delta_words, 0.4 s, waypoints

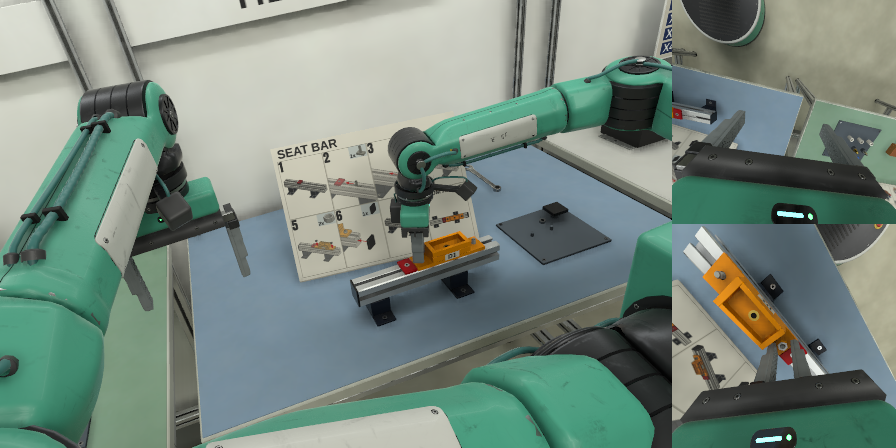R 75 550 725, -1 100 0, -18 0 -98, 20. L -228 341 446, 0 100 0, -93 0 -36, 110. Base. Camera 1520, -8 54 84, 99 15 0

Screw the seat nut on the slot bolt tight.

R right 1 down 8 away 1 tipaway 0 close 20 L right 0 tipaway 0 B500500500
